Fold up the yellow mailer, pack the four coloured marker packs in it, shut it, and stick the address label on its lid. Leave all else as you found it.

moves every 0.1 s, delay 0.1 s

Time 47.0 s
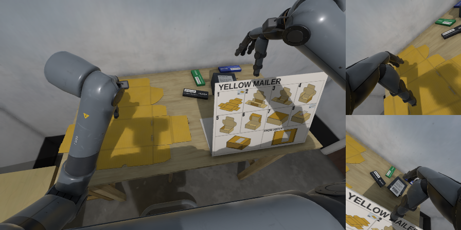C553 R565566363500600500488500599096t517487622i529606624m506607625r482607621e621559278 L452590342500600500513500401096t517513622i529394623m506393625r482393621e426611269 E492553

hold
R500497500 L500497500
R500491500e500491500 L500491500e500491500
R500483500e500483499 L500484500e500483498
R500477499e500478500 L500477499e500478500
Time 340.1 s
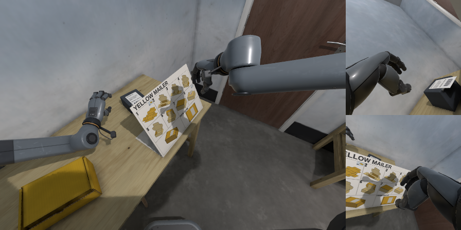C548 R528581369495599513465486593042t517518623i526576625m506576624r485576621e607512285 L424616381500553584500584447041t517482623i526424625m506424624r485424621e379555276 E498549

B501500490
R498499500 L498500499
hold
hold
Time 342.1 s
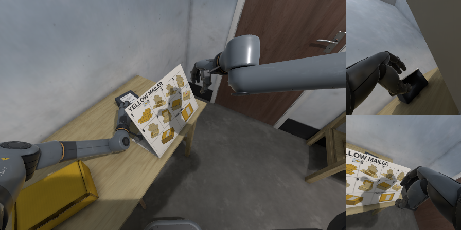C548 R527581369495599513465486593042t517518623i526576625m506576624r485576621e607512286 L442644395497553585502585447041t517482623i526424625m506424624r485424621e402581293 E498549

L499500518499501500500
L499499522
L498499520500501500500
L499499512
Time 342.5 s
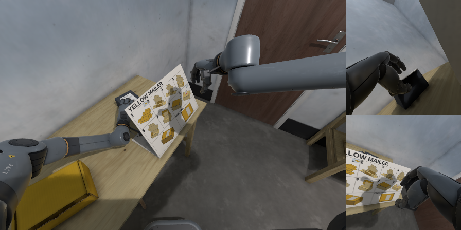C548 R527581369495599513465486593042t517518623i526576625m506576624r485576621e607512286 L442644403498553585501585447041t517482623i526424625m506424624r485424621e405581295 E498549

L499500504
hold
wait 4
L500499499
hold
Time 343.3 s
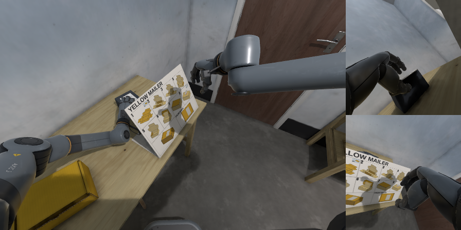C548 R527581369495599513465486593042t517518623i526576625m506576624r485576621e607512286 L442644405498553585501585447041t517482623i526424625m506424624r485424621e407582296 E498549

hold
hold
Lt500495500i500504500m500505500r500505500
hold
Li500504500m500505500r500505500
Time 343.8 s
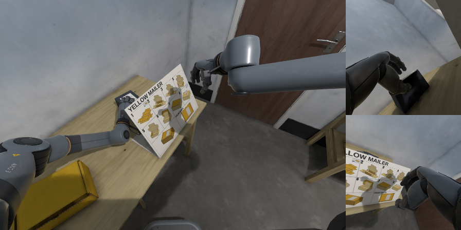C548 R527581369495599513465486593042t517518623i526576625m506576624r485576621e607512286 L442644405498553585501585447035t517478623i526427624m506428624r485427621e406582296 E498549

Lt500496500i500504500m500505500r500505500
Li500504500m500505500r500505500
Lt500497500i500504500m500505500r500505500
Lt500497500i500504500m500505500r500505500
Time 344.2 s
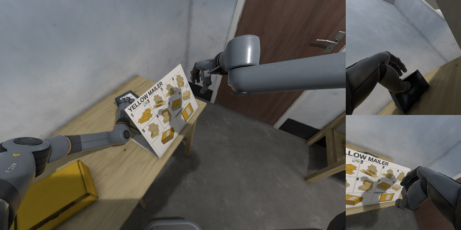C548 R527581369495599513465486593042t517518623i526576625m506576624r485576621e607512286 L442644405498553585501585447026t517475623i525432624m506434624r486433621e406582296 E498549

Lt500496500i500504500m500505500r500505500
Lt500496500i500504500m500505500r500505500
Lt500496500i500504500m500505500r500505500
Lt500496500i500504500m500505500r500505500
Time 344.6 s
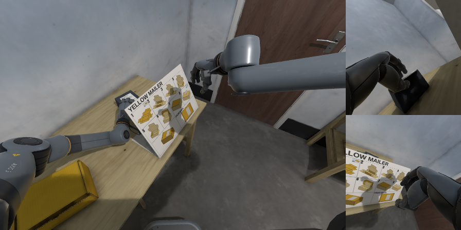C548 R527581369495599513465486593042t517518623i526576625m506576624r485576621e607512286 L442644405498553585501585447016t517470623i525437625m506440625r486439621e406582296 E498549

Lt500496500i500505500m500505500r500505500
Lt500496500i500505500m500505500r500505500
Lt500496500i500505500m500505500r500505500
Lt500496500i500505500m500501500r500505500
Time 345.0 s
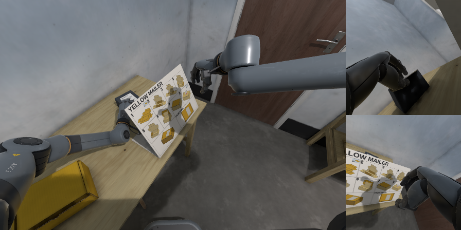C548 R527581369495599513465486593042t517518623i526576625m506576624r485576621e607512286 L442644405498553585501585447007t517466623i525442625m506445625r487445621e406582296 E498549

L500501500t500495500i500505500m500500499
L501497500t500495500i500505500
L502488499t500498499i500501499m500502499
L503480498t502485494i499508496m500506498r500503498
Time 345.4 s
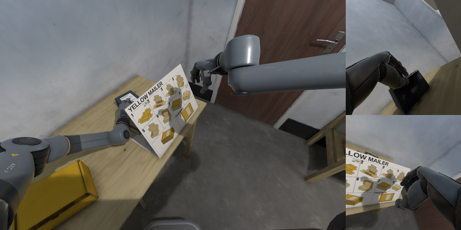C548 R527581369495599513465486593042t517518623i526576625m506576624r485576621e607512286 L442642404498553585501585447001t516463624i524446625m506445624r487448621e405580296 E498549

L503476495t504473487i499515492m500509496r500505498
L501472493t506467482i498520490m500510495r500505498e484481498
L499469493t505469483
L495468490m500509495r500504498
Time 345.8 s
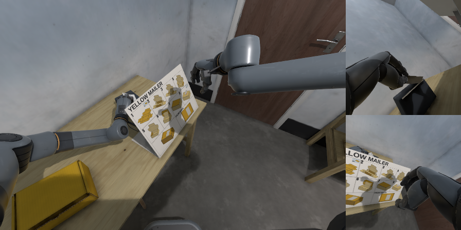C548 R527581369495599513465486593042t517518623i526576625m506576624r485576621e607512286 L442630402498553585501585447000t516458622i524448624m506448623r487451620e398573295 E498549

L490468483t505473486i498519491m500509496
L484470476t504479491i499516493m500507497r500503499
L478474470t505475488i499518491m500508496
L480482475t505472485i498519490m500509495
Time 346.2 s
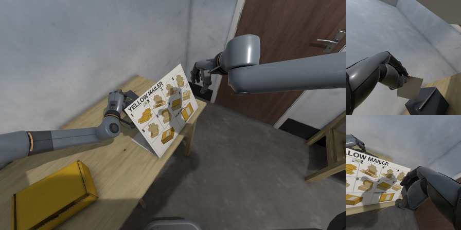C548 R527581369495599513465486593042t517518623i526576625m506576624r485576621e607512286 L437619394498553584501585447000t516459622i524448624m506449624r487451620e389566289 E498549

L490492488t506470484i498520489r500504498
L498499498t506469484i498521489m500510495
Lt505472486i498519490
Lt504478491i499515493m500507497r500502499
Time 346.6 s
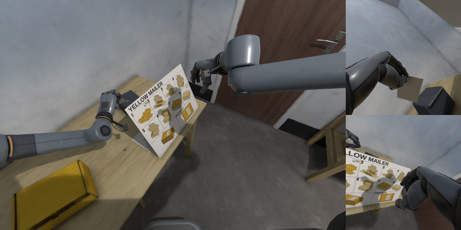C548 R527581369495599513465486593042t517518623i526576625m506576624r485576621e607512286 L433615389498553585501585447000t516459622i524448624m506449624r487452620e384561283 E498549

Lt504479491
Lm500507496
L499500499
hold
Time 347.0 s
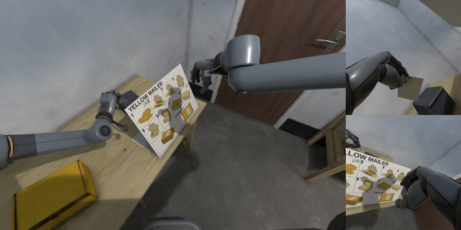C548 R527581369495599513465486593042t517518623i526576625m506576624r485576621e607512286 L433615389498553585501585447000t516459622i524448624m506449624r487452620e384561283 E498549

L500500500
hold
hold
B500500503
B500500512
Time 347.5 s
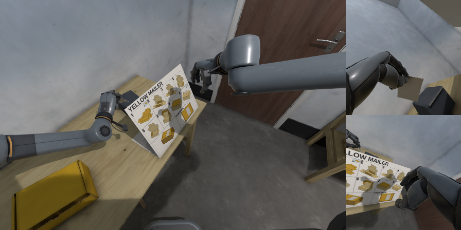C548 R527581369495599513465486593042t517518623i526576625m506576624r485576621e607512286 L433615389498553585501585447000t516459622i524448624m506449624r487452620e384561283 E498549

B500500526
R498500500 L498500499 B500500541
L497500499 B500500553
Le501496503 B500500561
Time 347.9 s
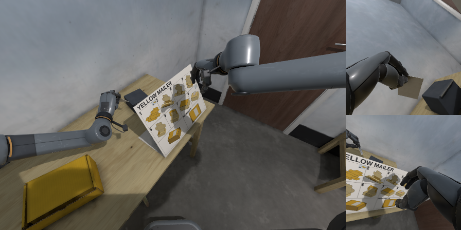C548 R527581369495599513465486593042t517518623i526576625m506576624r485576621e607512286 L433615389498553585501585447000t516459622i524448624m506449624r487452620e383561282 E498549

R498499500 B500500568
L500499499 B500500573
L500500499 B500500576
B500500575
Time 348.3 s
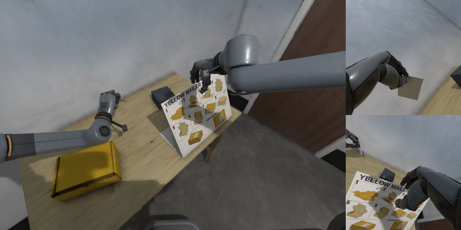C548 R527581369495599513465486593042t517518623i526576625m506576624r485576621e607512286 L432615389498553585501585447000t516459622i524448624m506449624r487452620e384559283 E498549

R499500499 B500500573
B500500569
B500500561
Lt504479491m500508495 B500500551
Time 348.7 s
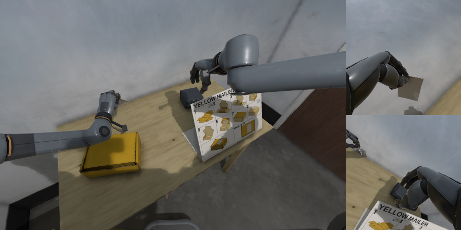C548 R527581369495599513465486593042t517518623i526576625m506576624r485576621e607512286 L433615389498553585501585447000t516459622i524448624m506449624r487452620e384559283 E498549

R502500500 B500500538
L502499500 B500500526
B500500512
R503500499 L503499501
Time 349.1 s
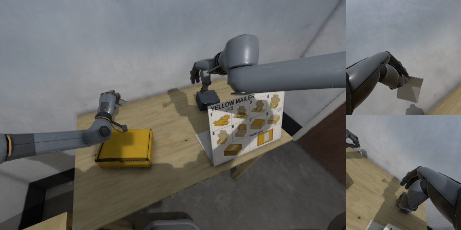C548 R527581369495599513465486593042t517518623i526576625m506576624r485576621e607512286 L433615389498553585501585447000t516459622i524448624m506449623r487452620e384560283 E498549

hold
hold
hold
hold
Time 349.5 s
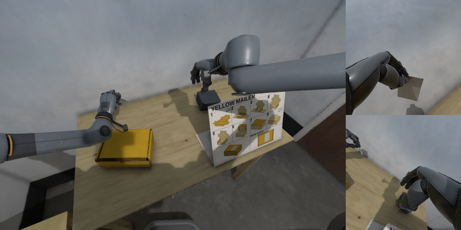C548 R527581369495599513465486593042t517518623i526576625m506576624r485576621e607512286 L433615389498553585501585447000t516459622i524448624m506449623r487452620e384560283 E498549

hold
Le499506496
L501500500e497514489
Le497520486
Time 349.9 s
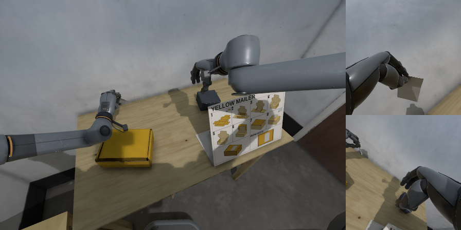C548 R527581369495599513465486593042t517518623i526576625m506576624r485576621e607512286 L433615389498553585501585447000t516459622i524448624m506449623r487452620e383563281 E498549

Le497521484
Le498521484
Le500522484
Le502523484
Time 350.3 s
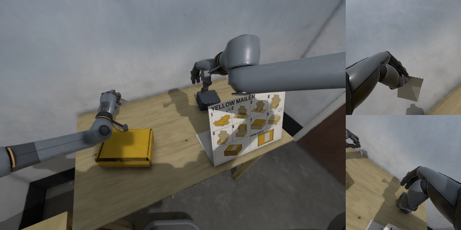C548 R527581369495599513465486593042t517518623i526576625m506576624r485576621e607512286 L433615389498553585501585447000t516459622i524448624m506449623r487452620e383572275 E498549

Le503523484
Le504524484
Le506525484
Le508525484
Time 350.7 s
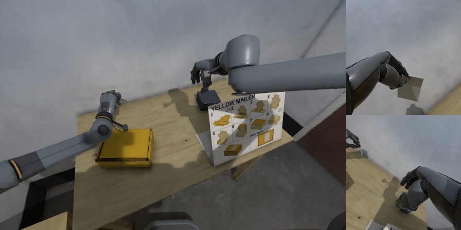C548 R527581369495599513465486593042t517518623i526576625m506576624r485576621e607512286 L433615389498553584501584447000t516459622i524448624m506449623r487452620e385582268 E498549

R498501499500499500500t500503500i500497500m500497500r500497500 L500499498499501500500e507520484
R488504495499494499500t500509500i499491500m500491500r501491500 L501496492495506501500t503480492i499516493m500509495r500501500e496501485
R479507492498489498500t500512500i499488500m500488500r501488500 L503492486490511502500
R474509491498487497500t500511500i499488500m500488500r501488500 L504491482488513503500t503478490i499517492
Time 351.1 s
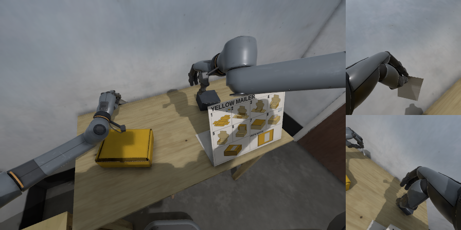C548 R523583367495599511457488590026t517525624i525568625m506568625r486568621e605511288 L434614386504560580494580440000t516459623i524448624m506449623r487452620e383583261 E498549

R474509490498486497500t500510500m500490500 L504492481488514503500t503479491i499515493
R475509490497487498500t500507500i499495500m500495500r500495500 L504491482488514503500t504476489i499517491m500510494r500502499
R474508491497487498500t500503500i500496500m500497500r500496500 L505491483487514503500t505473487i498519490m500511494r500503499
R474509491498487498500i500498500e481494513 L505491483487514503500t505469484i498521489m500512493
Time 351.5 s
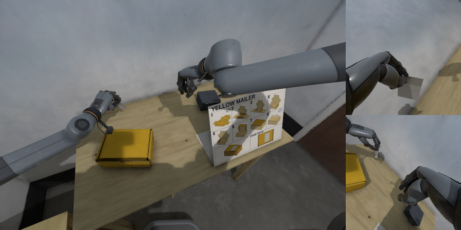C548 R512587363498600506440494580008t517534624i525559625m506559625r486559621e599510294 L436611377516574565477567429000t516459622i524448624m506449623r487452620e376570258 E498549

R474509491498486498500t500505498i500496498m500497499 L504492483487514503500t505473487i498519491m500511494
R474508491498486498500t500502500i500499500m500499500 L504492483487513503500t505471485i498520489m500511493r500503499
R474508491498487498500t500503499i500498499 L505491482488513502500t505470484i498521489
R475510491497487498500t501506498i500496499m500499499 L506493477490514500500
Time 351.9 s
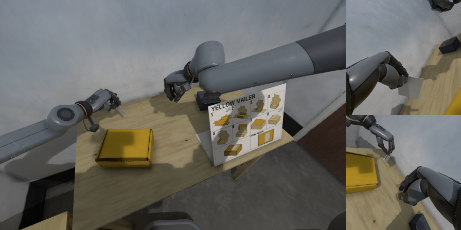C548 R500591359500600503425498566003t517537623i524557624m506557624r486558621e590507300 L438607369523585546460552425000t516459622i524448624m506450623r487453620e373558256 E498549

R475512490497487498500t500499500i500501500m500501500 L507497471494514497500t505473487i498519490
R473515489498487498500t499497501 L508502468503510493500t505472486i498520489
R472520489498488498500t499496502i500503501m500501501e475506516 L507507468510504489500t506471485i498521489m500512493r500503498
R474525491498489498500e474509517 L504510471513500487500
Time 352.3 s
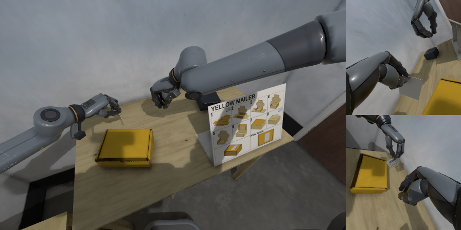C548 R489598355503600499413503550005t517536623i524557624m506558624r486558621e580509307 L442607355538582543454557432000t515459622i524449624m506450623r487453620e376575241 E498549

R477530494499492498500e476514517 L503510473514499487500r500503499
R482535496499495499500e479519516 L504511474514499487500
R486537498e483522514 L506512474514499487500
R489538498500499501500e487527513 L507512474514499487500
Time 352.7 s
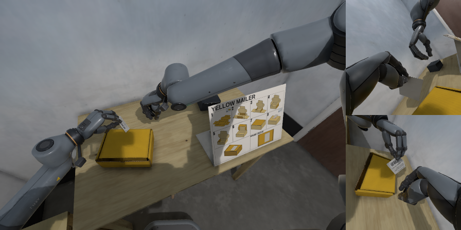C548 R480612353506600497410506542005t517536624i524558624m506558625r486558621e570517314 L444611344552563558467577446000t516459622i524448624m506450623r487454620e399602219 E498549

R491536498e492528511 L506511476513499488500
R495522499e497518506 L504507486508500493500
hold
L500501500
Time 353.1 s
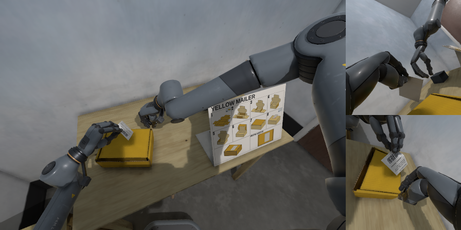C548 R477622353505600497409506542005t517536624i524558624m506558625r486558621e568524317 L446613338558549566476587456000t516459622i524448624m506450623r487454620e414609212 E498549

Lt505477490i499518491m500510494r500502499
Lt504481492i499516492m500509495r500501500
hold
R501499500
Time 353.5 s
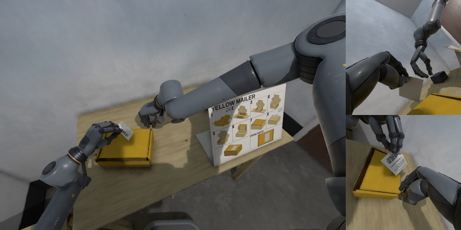C548 R478622353505600498409506542005t517536624i524558624m506558625r486558621e568524317 L446614338558549565476587456000t516459622i524448624m506450623r487454621e414609212 E498549

hold
hold
R499500500 L500501500500499500500t504481492i499515493m500508495
R492504500 L501509501500497500500t502491497i499507497m500504498
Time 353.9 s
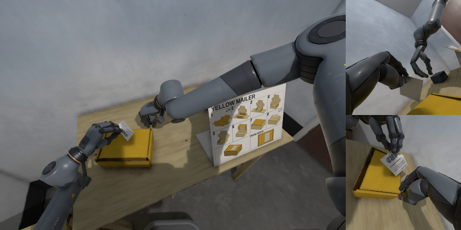C548 R478622353505600498409505542005t517536624i524558624m506558625r486558621e568524317 L446614338557549566477587456000t516459622i524448624m506450623r487454621e414609212 E498549

R485508499 L502517500500494501500t500501500i500499500m500500501r500499500
R481510499 L502520498500492501500m500499500
R480509499 L502519496500492501500t500502500i500499500m500498500r500498500
R480508499 L503516492501493501500t500502500i500498500m500498499r500497500
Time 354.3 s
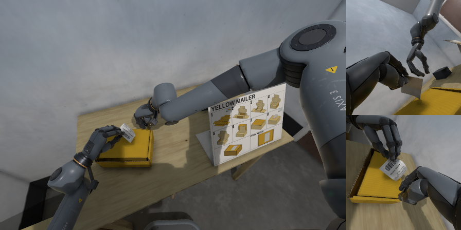C548 R470626352505600497409506542005t517536624i524558624m506558625r486558621e562529319 L447622337550550571480586454000t516461623i524447624m506448624r487453621e423611208 E498549

R481508499 L502514490501494501500m500498500r500497500
R480508498 L501513489500496501500i500498500m500498500
R480508498 L500514490t500501500
R480508498e483508501 L500515491
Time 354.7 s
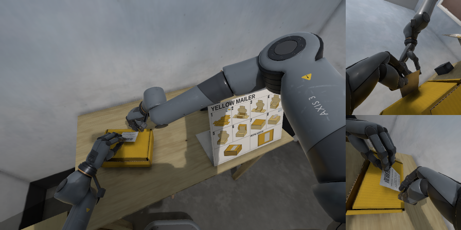C548 R461629352505600497409506542005t517536624i524558624m506558625r486558621e555534320 L447627333545550575482587453002t515463623i524445624m506446623r487450621e431611204 E498549

R480509498e481510501 L499516492
R482511497e484512500 L500516493e500498497
R485512495 L501515494t500500499e498499497
R492508496 L501509496
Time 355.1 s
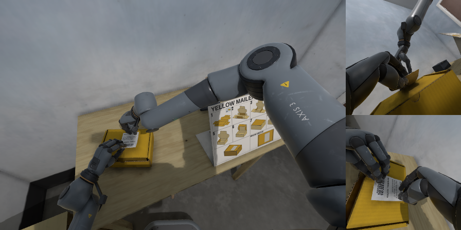C548 R454634350505600497409506542005t517536624i524558624m506558625r486558621e548538320 L447634330545550574482586453002t515463622i524444624m506446623r487450621e432610203 E498549

R498503499
R500500500
hold
hold
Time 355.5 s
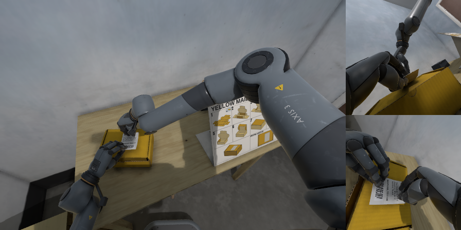C548 R453635350505600498409506542005t517536624i524558624m506558625r486558621e547539320 L447635330545550574482586453002t516463622i524444624m506446623r487450621e432610202 E498549

Lt500500501
R500500500
R500500500
hold
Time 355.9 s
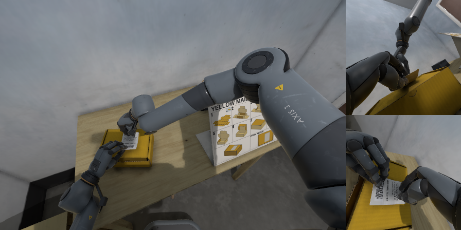C548 R453635350505600498409505542005t517536624i524558624m506558625r486558621e547539320 L447635330545550574482586453002t515463623i524444624m506446623r487450621e432610202 E498549

hold
R500506499 Lt501499500
R500511498
R500512499
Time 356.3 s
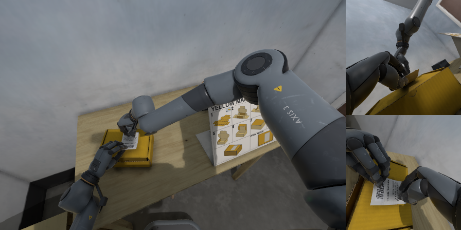C548 R453637350505600497409506542005t517536624i524558624m506558625r486558621e547541320 L447635330545550574482586453002t516463623i524444624m506446623r487450621e432610202 E498549

R501510500
R501509500
R501509500
hold
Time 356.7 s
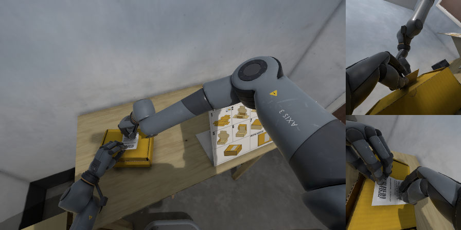C548 R452639350504600498409505542004t517536624i524556624m506556624r486558621e547544321 L447635330545550574482586453002t516463623i524444624m506446623r487450621e432610203 E498549

Ri500502501m500502501 Lt500500499
hold
Ri500503501m500503501
R503508501 Lt500503500i500496500m500496500r500496500
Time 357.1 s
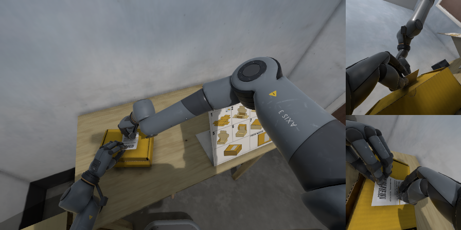C548 R452639350504600498409505542004t517536624i524556624m506556624r486558621e547544321 L447635330545550574482586453002t516464622i524444624m506446623r487450621e432610203 E498549

R504507509i500504502m500503502 Lt500506500i501494500m500493500r499492500
R507505515m500503502 Lt501507501m500494501r499492500
R514505511t500500499 Lt501506501m500496501r499491500
R518506500i500505502m500503502 Lt501504501
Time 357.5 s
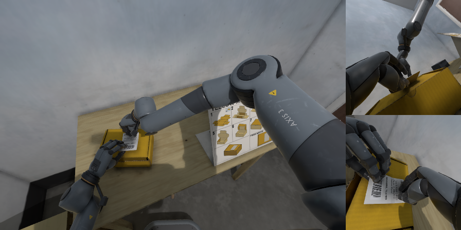C548 R455639353504600498409504542005t517536624i524558625m506558625r486558621e548543321 L447635330545550574482587453016t517471623i525439624m506439624r486441621e432610203 E498549

R512507490i500503501e512504502 Li500499500
R502508483m500501500e504506500
R489509485t500500501i500497499m500499499e490507500
R480507492i500498499m500498499e479505499 Lt500499500
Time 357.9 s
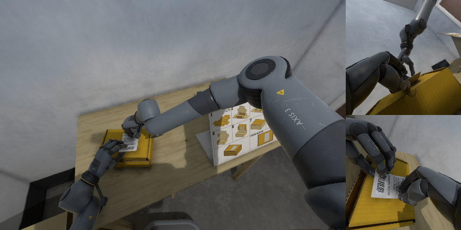C548 R455639349504600498409504542005t517536623i524557625m506559625r486558621e549544321 L447635330545550574482586453019t517473624i525438624m506438624r486437621e431610203 E498549

R478506501i500502500
R481505507 Lt500498500
R493505508t502503499i500504501 Lt501497500
R504505505t501504499
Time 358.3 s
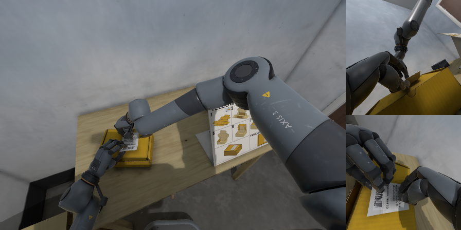C548 R448639351505600497409506542007t516533624i524555624m506557624r486558621e542544320 L447635330545550574482587453017t517471624i525438624m506438624r486437621e432610203 E498549

R511506498t501505499i500505501m500501500 Lt500498500
R515506491t500501500
R512507490 L501498500
L501495498
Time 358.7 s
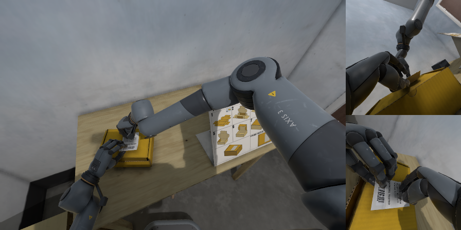C548 R452639349504600498409504542006t517537624i525562625m506558624r486558621e547544321 L447635330545550574482586453015t517470624i525438624m506438624r486437621e432610202 E498549

Ri500498500 L500496496
Rt500498500i500498500 L499498494
Ri500497500 L499499493
L500499492
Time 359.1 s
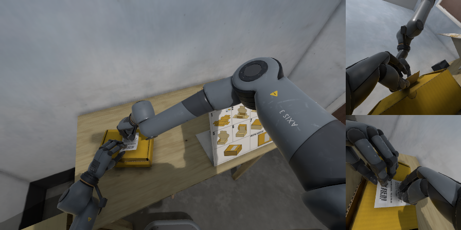C548 R452639348504600498409504542006t517536623i525559625m506558624r486558621e547544321 L447634328545550574482586453017t516471624i525438624m506438624r486437621e432609201 E498549

Ri500498500 L499499492t501498499
L499499493
L499500493t502498499
Ri500503501 L499500493
